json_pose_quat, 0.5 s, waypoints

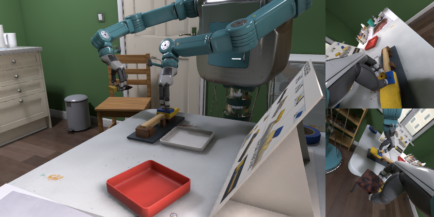R 504 -313 852, 0 0 -100, 17 98 0, 51, tips 15 13 124, 21 78 126, 4 78 125. L 493 -50 818, 3 4 -100, -79 -61 -4, 19, tips 16 -30 124, 21 -65 125, 4 -63 124. Base. Camera 1188 586 1098, -70 -65 -30, -68 73 -2
{"right": {"position": [0.504, -0.313, 0.852], "rotation": [0.000, 0.088, 0.996, 0.002], "gripper": 0.051, "thumb": [0.015, 0.013, 0.124], "index": [0.021, 0.078, 0.126], "middle": [0.004, 0.078, 0.125]}, "left": {"position": [0.493, -0.050, 0.818], "rotation": [0.021, -0.896, 0.443, -0.004], "gripper": 0.019, "thumb": [0.016, -0.030, 0.124], "index": [0.021, -0.065, 0.125], "middle": [0.004, -0.063, 0.124]}, "base": [0.000, 0.000, 0.000]}

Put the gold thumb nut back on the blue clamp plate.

{"right": {"gripper": 0.036, "thumb": [0.017, 0.033, 0.121], "index": [0.021, 0.067, 0.124], "middle": [0.005, 0.071, 0.124]}, "left": {"position": [0.491, -0.049, 0.817], "rotation": [0.021, -0.735, 0.677, -0.009], "gripper": 0.004, "thumb": [0.016, -0.044, 0.120], "index": [0.021, -0.053, 0.121], "middle": [0.004, -0.061, 0.123]}}
